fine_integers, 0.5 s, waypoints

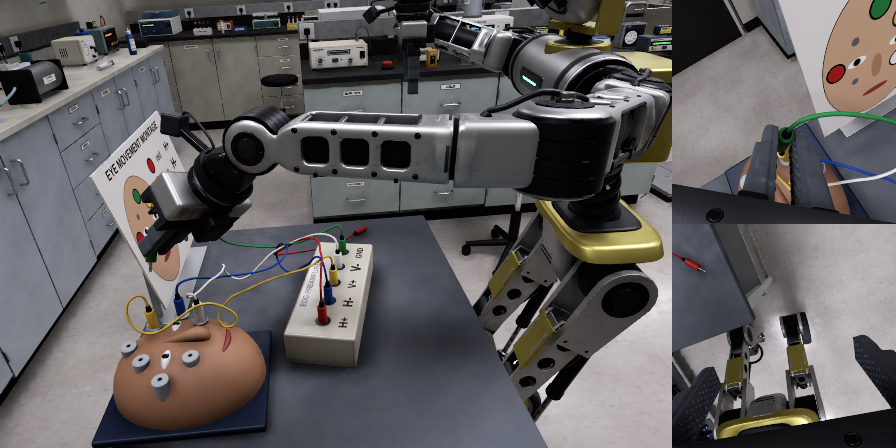R 315 -130 277, 0 0 -100, 0 -100 0, 110. L 672 398 200, 74 -11 -67, -47 -80 -38, 11. Base. Camera 407 880 487, 7 -88 -48, -100 -6 -5
31524,-12987,27746,-31391,12,-10,11000,67158,39838,20044,-25704,9216,-12014,1148,0,0,0

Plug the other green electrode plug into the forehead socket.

31511,-12987,27834,-31403,12,-43,11000,70766,47048,15544,-28926,2003,-13509,39,2,0,-1
